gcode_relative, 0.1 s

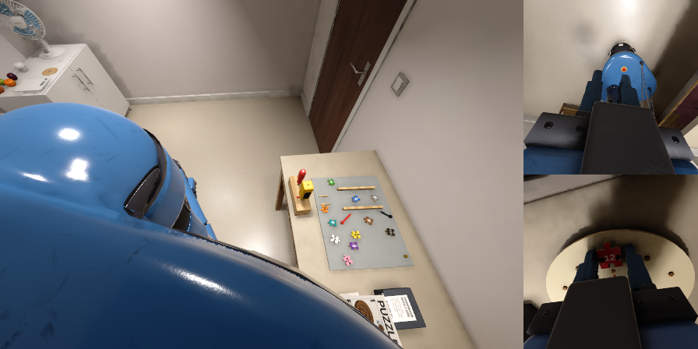R 170 -742 42, 0 0 -100, -84 -55 0, 41. L 219 471 171, 0 0 -100, 64 -77 0, 26. Base. Camera 88 35 914, 45 27 -85, 52 -86 0

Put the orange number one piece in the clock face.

T1 G91 G1 X1.7 Y0.9 Z8.5 A0.1 B0.0 C0.5 S41.4
